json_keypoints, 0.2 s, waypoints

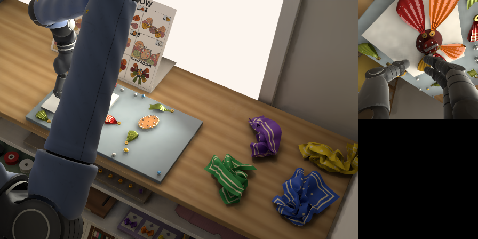R 638 73 62, -15 -31 -94, 81 -58 7, 33, tips 0 -32 176, 15 21 177, -15 26 178. Camera -436 -730 1416, 63 27 -73, 47 -88 8
{"arm": {"points": [655.1, 110.6, 174.9, 616.2, 88.3, 60.5, 659.1, 57.3, 64.2], "thumb": [0.0, -32.0, 176.3], "index": [15.2, 21.0, 176.9], "middle": [-15.2, 26.1, 177.7]}}

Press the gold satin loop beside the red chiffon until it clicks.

{"arm": {"points": [654.7, 110.3, 171.2, 615.7, 88.1, 56.8, 658.6, 57.1, 60.4], "index": [15.2, 21.6, 177.8], "middle": [-15.2, 25.8, 177.6]}}
